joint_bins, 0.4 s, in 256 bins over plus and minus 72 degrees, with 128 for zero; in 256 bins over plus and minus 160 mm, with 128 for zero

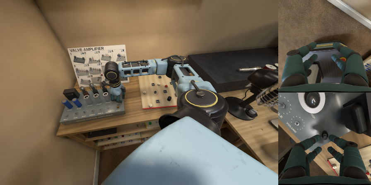R joints 69 58 -76 112 77 -90 119, 440 -232 911, 1 -1 -100, 41 -91 2, 19, tips 19 -17 131, 19 18 131, -19 16 131, -19 -16 131. L joints -1 30 -87 42 -152 13 50, 51 316 418, -10 0 -99, 98 -17 -10, 40, tips 19 28 131, 19 -28 131, -19 -28 131, -19 27 131. Torso joints 703. Base. Head -47 50. Camera 104 -56 1398, 44 -47 -77, -73 -68 0

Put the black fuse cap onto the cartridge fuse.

128 128 128 128 128 128 128 42 128 128 128 128 128 128 128 129 128 128 128 128 128 128 128 128 128 128 128 91 128 128 128 128 128 128 128 128 128 128 128 128 128 128 128 128 128 128
